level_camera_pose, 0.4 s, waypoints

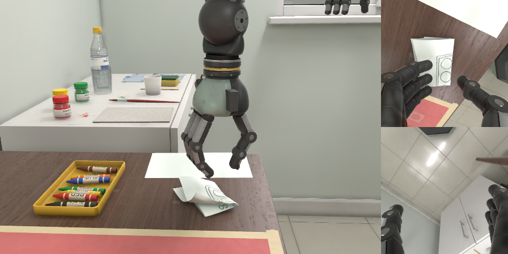R 424 11 1088, 0 100 0, -76 0 -66, 126, tips 0 -75 145, 23 74 147, 0 74 147, -23 74 147. L 46 256 628, -2 100 -2, 96 2 30, 37, tips 0 28 145, 23 -27 146, 0 -27 146, -23 -27 146. Camera 1088, 0 29 96, 100 1 0
R606503522500600500424500434126t500500500i500500500m500500500r500500500 L511564407498600498596502530037t500500500i500500500m500500500r500500500

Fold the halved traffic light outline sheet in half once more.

L511578407495600498594505533038t500501500
